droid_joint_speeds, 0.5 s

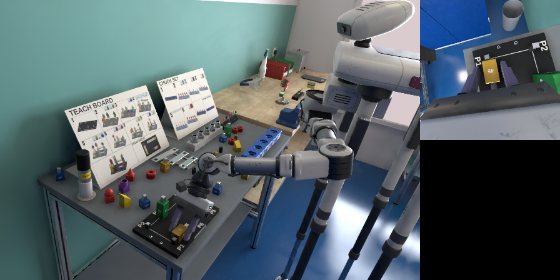R joints -106 95 103 100 124 68 96, 545 562 916, 12 58 -81, 98 -19 1, 46. Torso joints 676. Base. Camera 304 1162 1579, 26 -85 -47, -93 -35 12

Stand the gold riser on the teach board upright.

[0.00, 0.00, 0.00, 0.00, 0.00, -0.01, 0.01, 0.97, 0.000, 0.000, 0.000, 0.000]
